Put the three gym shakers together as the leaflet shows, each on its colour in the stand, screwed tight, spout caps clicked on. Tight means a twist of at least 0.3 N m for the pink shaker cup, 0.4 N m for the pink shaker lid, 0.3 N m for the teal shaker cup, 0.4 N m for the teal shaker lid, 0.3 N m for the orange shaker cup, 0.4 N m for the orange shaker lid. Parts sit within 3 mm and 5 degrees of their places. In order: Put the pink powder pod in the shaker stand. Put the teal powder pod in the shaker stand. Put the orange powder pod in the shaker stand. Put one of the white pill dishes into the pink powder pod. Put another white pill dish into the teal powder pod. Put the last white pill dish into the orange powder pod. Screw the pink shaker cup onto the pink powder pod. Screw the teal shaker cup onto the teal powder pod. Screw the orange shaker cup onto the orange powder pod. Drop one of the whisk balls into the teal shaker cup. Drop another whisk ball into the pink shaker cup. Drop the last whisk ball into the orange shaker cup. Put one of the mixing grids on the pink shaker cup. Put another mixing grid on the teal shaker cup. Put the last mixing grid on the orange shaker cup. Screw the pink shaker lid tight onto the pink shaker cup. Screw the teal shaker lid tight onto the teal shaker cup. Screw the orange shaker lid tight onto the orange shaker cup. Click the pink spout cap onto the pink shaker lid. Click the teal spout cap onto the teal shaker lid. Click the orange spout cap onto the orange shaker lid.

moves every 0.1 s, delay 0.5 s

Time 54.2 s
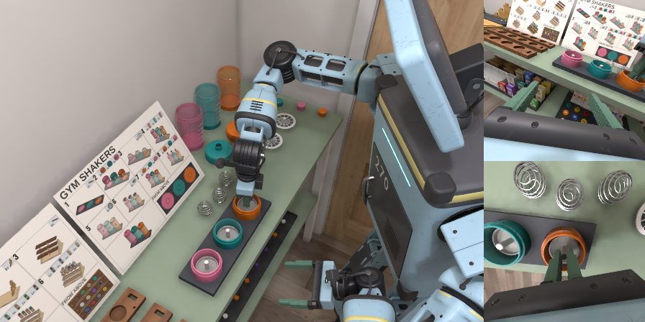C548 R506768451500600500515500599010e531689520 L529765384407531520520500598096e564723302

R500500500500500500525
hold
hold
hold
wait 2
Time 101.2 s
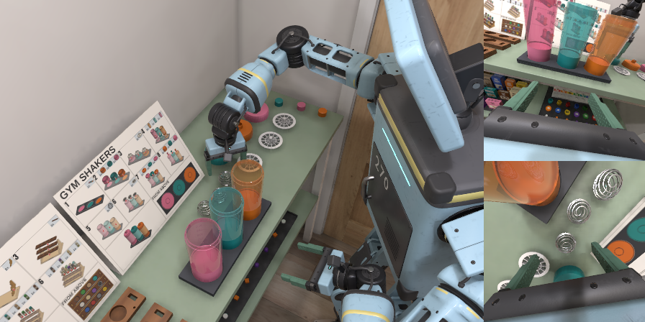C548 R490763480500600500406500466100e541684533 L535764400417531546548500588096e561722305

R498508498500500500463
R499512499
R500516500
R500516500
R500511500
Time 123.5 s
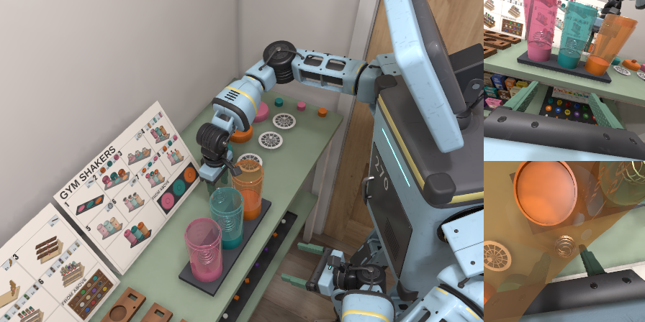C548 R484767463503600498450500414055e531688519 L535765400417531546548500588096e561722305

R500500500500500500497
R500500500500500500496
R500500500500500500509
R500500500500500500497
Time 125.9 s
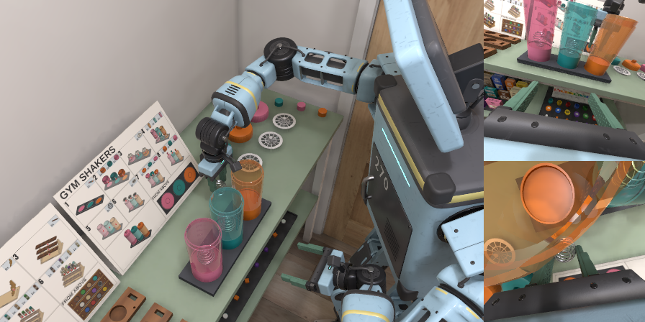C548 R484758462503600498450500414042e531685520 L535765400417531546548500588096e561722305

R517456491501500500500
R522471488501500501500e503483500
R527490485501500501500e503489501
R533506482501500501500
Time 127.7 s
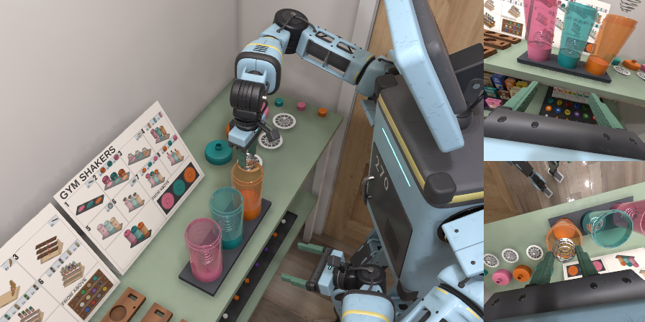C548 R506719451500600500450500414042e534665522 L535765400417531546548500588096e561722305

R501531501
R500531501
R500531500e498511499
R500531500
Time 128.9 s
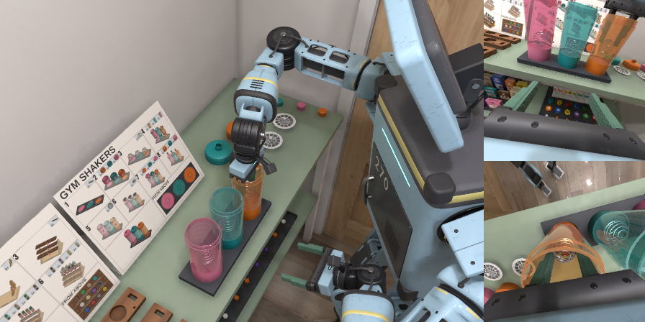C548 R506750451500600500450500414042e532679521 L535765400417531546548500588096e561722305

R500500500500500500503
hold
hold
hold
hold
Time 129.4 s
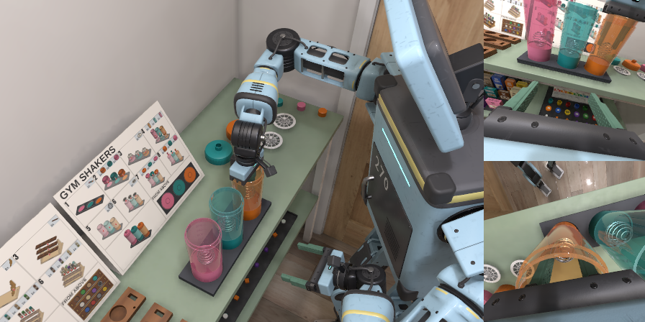C548 R506751451500600500450500414045e532679521 L535765400417531546548500588096e561722305

R500500500500500500490
R500500500500500500490
R500500500500500500497
hold
R500494500
R500482500
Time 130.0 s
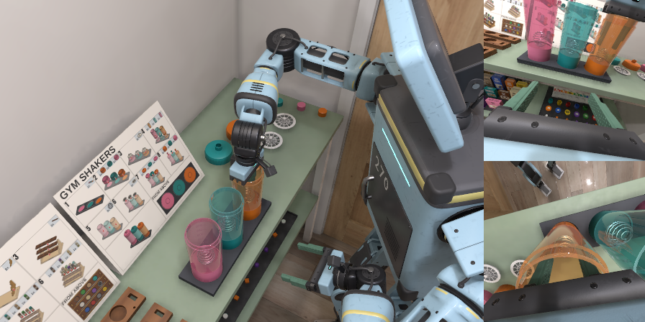C548 R506751451500600500450500414045e532679521 L535765400417531546548500588096e561722305

R499467500
R500453500
R500444499e504472501
R501442500e504471500
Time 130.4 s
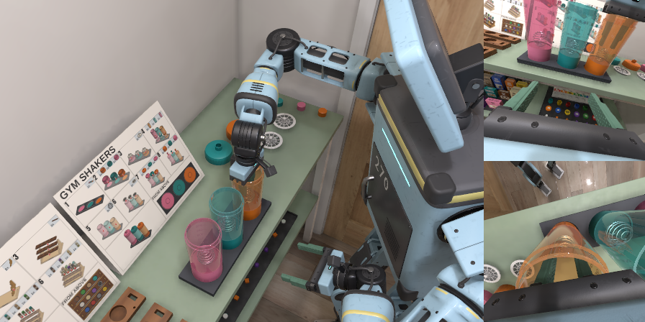C548 R506751451500600500450500414032e532679521 L535765400417531546548500588096e561722305

R501448503e505476502
R502462508e507484506
R505478518
R509496530
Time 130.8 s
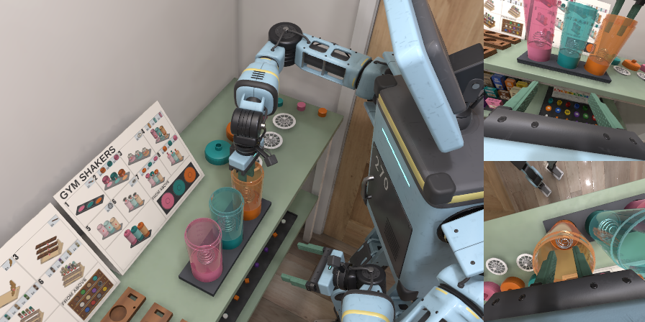C548 R505738451500600500450500414032e533674522 L535765400417531546548500588096e561722305

R512514540
R514527546
R514535549
R515538549
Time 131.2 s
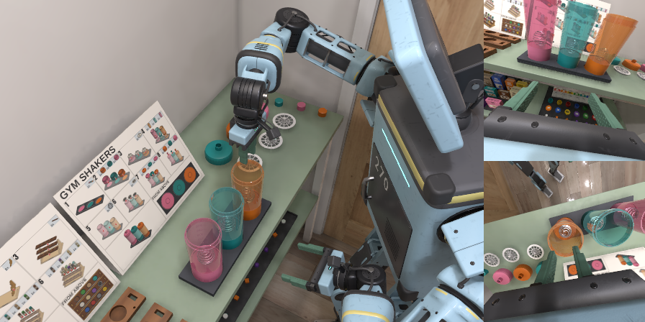C548 R506716452500600500450500413032e535664524 L535765400417531546548500588096e560722305

R515539549
R514539549
R514539548
R514539548
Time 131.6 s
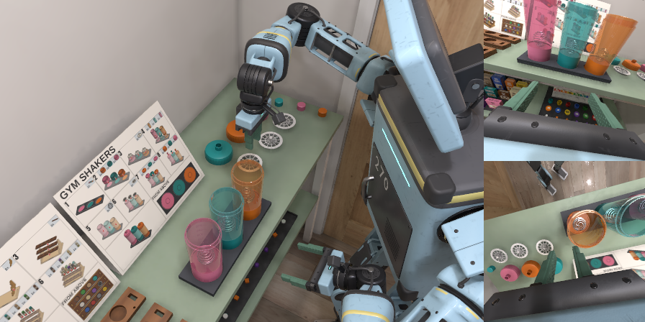C548 R511720468500600500450500414032e546668537 L535765400417531546548500588096e561722305

R514538549
R515538549
R515538548
R514536546
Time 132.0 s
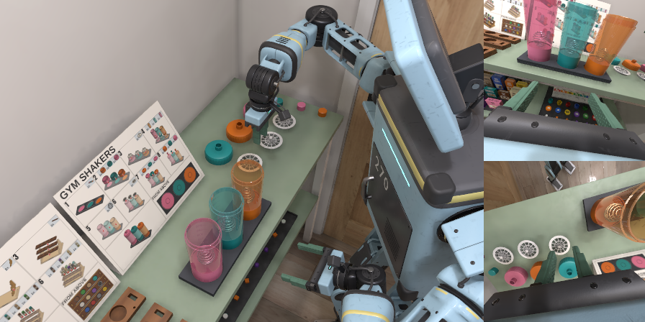C548 R517737489500600500450500414032e563677550 L535765400417531546548500588096e561722305

R512531539
R509522529
R505513517
R503505508
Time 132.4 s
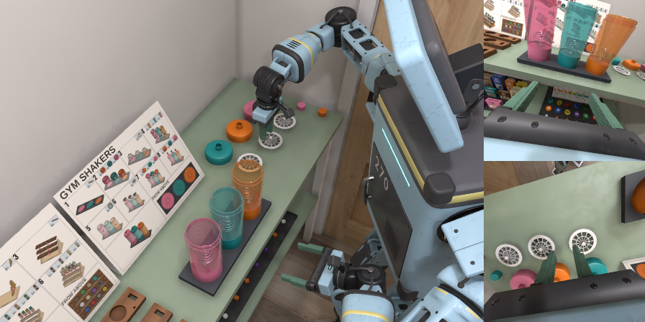C548 R523753510500600500450500413032e581682557 L535765400417531546548500588096e561722305

hold
hold
hold
hold
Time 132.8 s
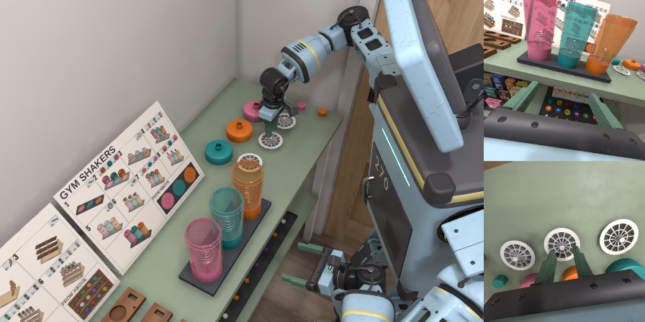C548 R528767527500600500450500413032e591682559 L535765400417531546548500588096e561722305

R500502500
R500505499
R500509498
R499513499
R499516500
R499516499
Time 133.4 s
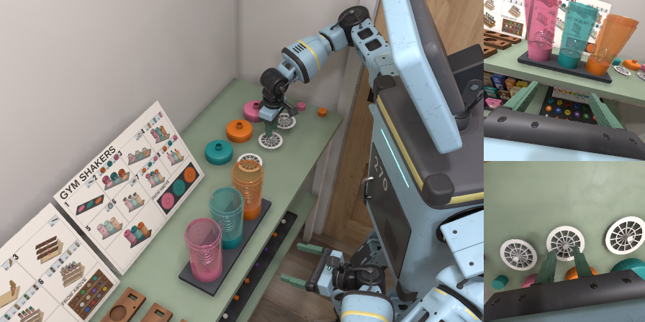C548 R528768528500600500450500413032e592682559 L534765399417531546548499588096e561722305

R500510499
hold
R500500500
hold
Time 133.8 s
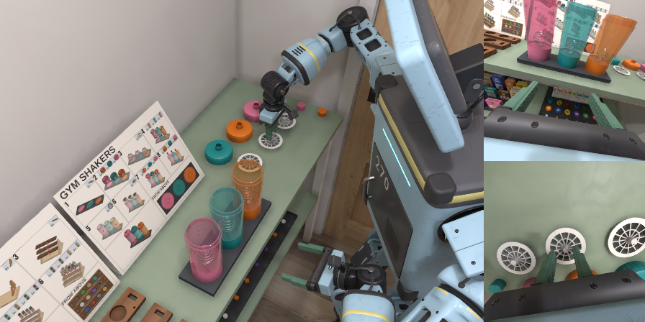C548 R528772528500600500450500414032e590683559 L535765400417531546548500588096e561722305

R500500500500500500468
hold
hold
hold
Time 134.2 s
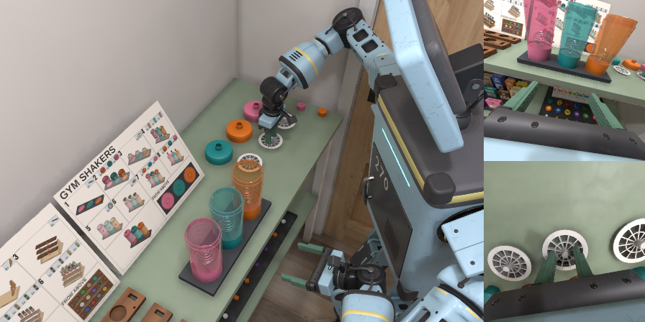C548 R528776528500600500450500414032e588684559 L535765400417531546548500588096e561722305

R500498500
R500489500
R500476500
R499460499
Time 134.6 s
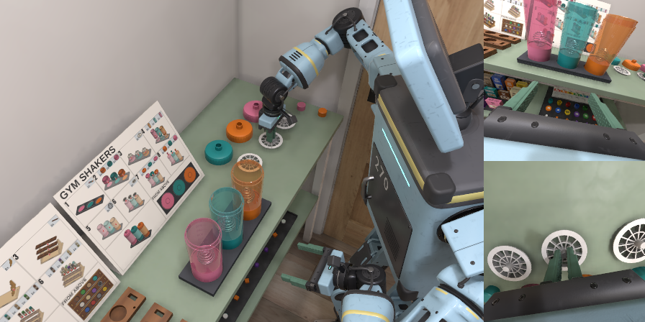C548 R528776528500600500450500414011e588684559 L535765400417531546548500588096e561722305

R499448497e517498502 Le500500501
R498441493
R496440486
R491446476
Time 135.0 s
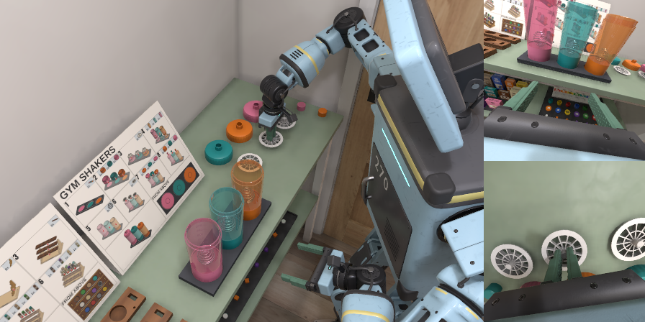C548 R528773528500600500450500414010e588683559 L535765400417531546548500588096e561722305

R500502503500500499500
hold
hold
hold
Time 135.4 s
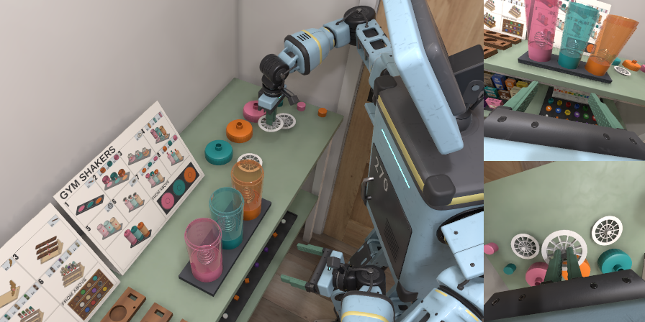C548 R526749524499600500450500413010e594682560 L535764399417531546548500588096e560722305

hold
R499501501
R498501497
R497501494
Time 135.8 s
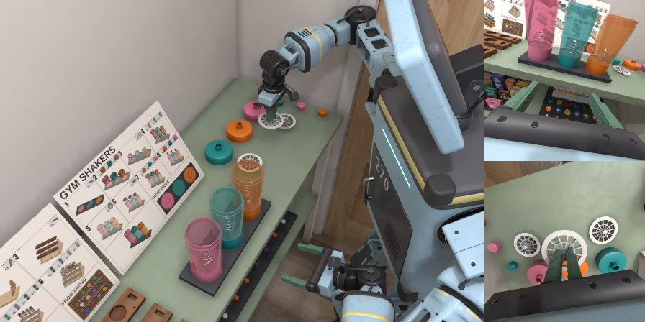C548 R527749525500600501450500413010e594682560 L535765399417531546548499588096e560722305

R497501494
R498500496
hold
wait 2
R495490495
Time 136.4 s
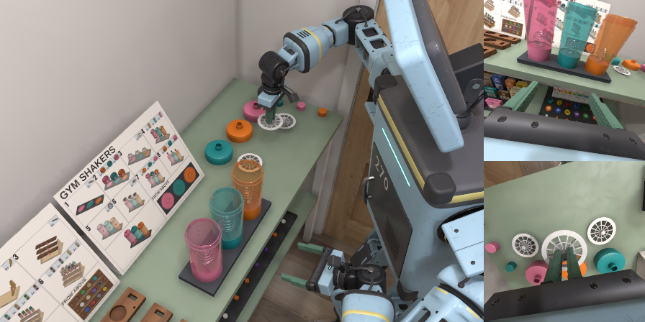C548 R526749523500600500450500413010e593682560 L535765400417531546548500588096e560722305

R490478489
R487466480
R486458472
R485457462
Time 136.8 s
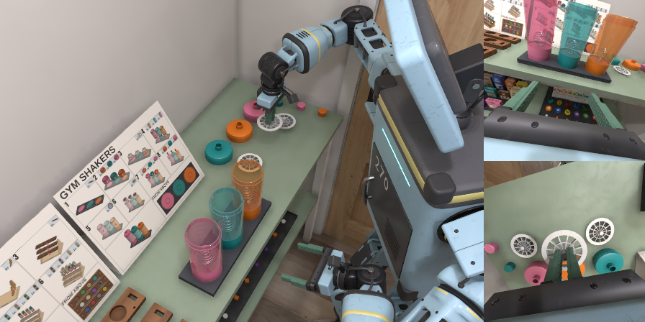C548 R525749522500600500450500413010e592682559 L535765400417531546548500588096e560722305

R483461455
R482469450
R481477447e451483478
R481485445
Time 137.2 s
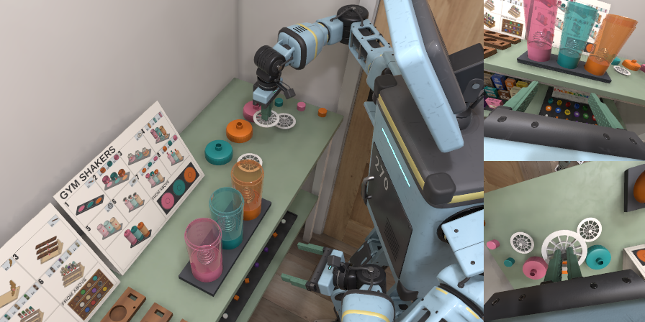C548 R521738516499600500450500414010e587681559 L535765400417531546548500588096e560722305

R480489444
R480494444
R480495444
R479497442
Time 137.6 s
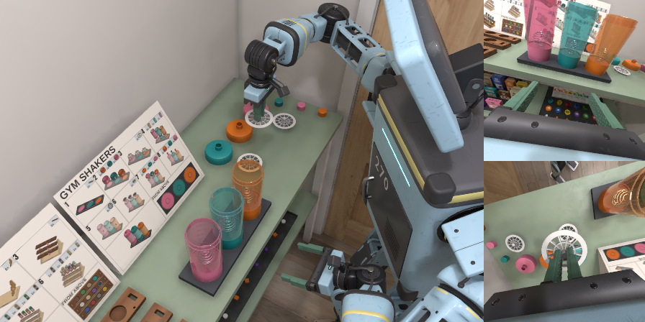C548 R514723497500600501450500413010e570676553 L535765400417531546548500588096e560722305

R478499440e461491452
R477500440
R477500441
R477501441
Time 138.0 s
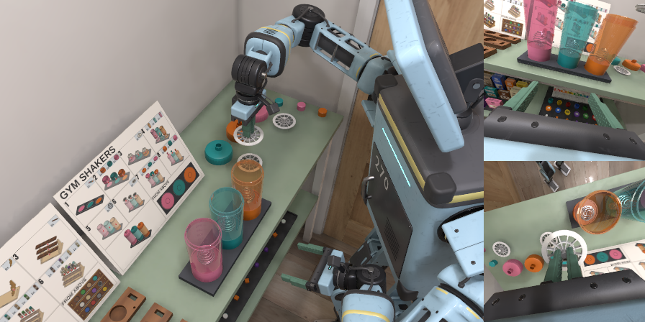C548 R506719473500600501450501413010e549670540 L535765400417531546548500588096e561722305

R476501441
R476502441
R476504442
R477506444
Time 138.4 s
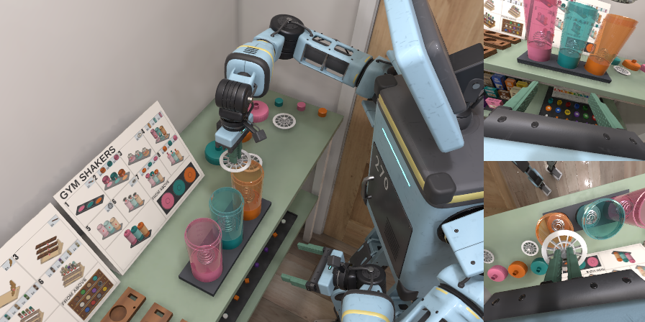C548 R496718447500600501450501414010e532667519 L535765400417531546548500588096e561722305

R479508448
R484511462
R489512476
R493507490
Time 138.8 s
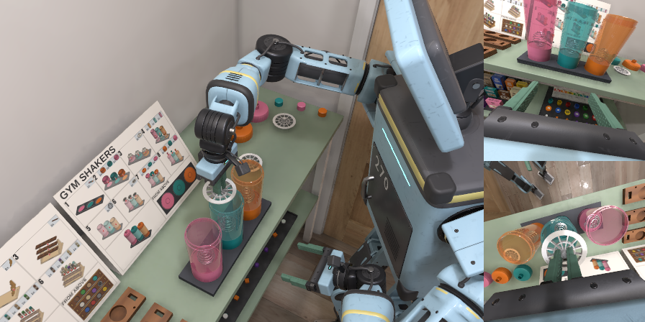C548 R487719421501600501450501414010e522667493 L535765400417531546548500588096e561722305

hold
hold
hold
hold
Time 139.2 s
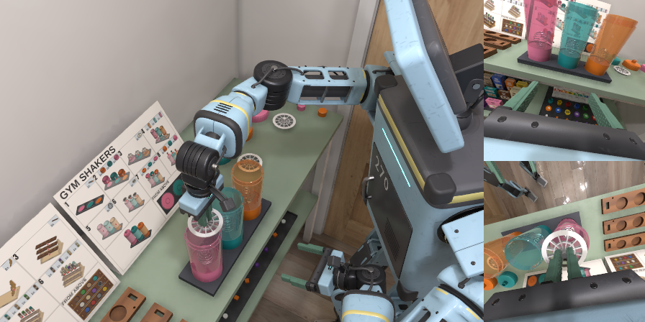C548 R479723401500600501450501414010e520670468 L535765400417531546548500588096e560722305

R500504501
R500507501
R499509501
R499509501
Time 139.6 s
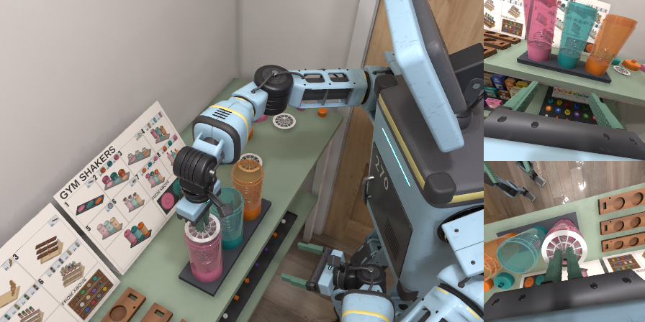C548 R478724400500600500450500413010e520671465 L535765400417531546548500588096e560722305

R500509501
R501508500
hold
R500501500
hold
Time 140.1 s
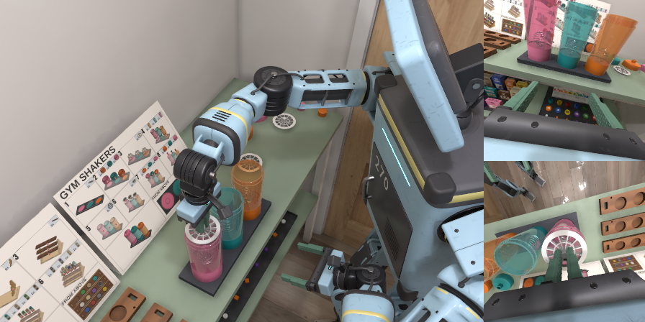C548 R478727400500600500450500413010e520673465 L535765400417531546548500588096e561722305

hold
R500501500500500500522
hold
hold
